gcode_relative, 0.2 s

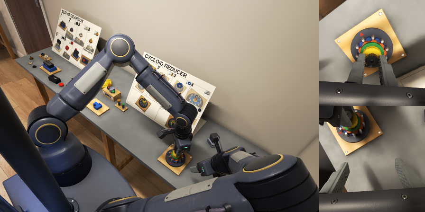R 433 -194 103, 16 45 -88, 94 -35 -1, 79. L 430 -71 71, 1 0 -100, 52 86 1, 23. Base. Camera -13 -326 809, 54 47 -70, 71 -70 8

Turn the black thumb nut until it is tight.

T2 G91 G1 X-0.6 Y0.6 Z0.6 A0.0 B0.0 C0.0 S17.7
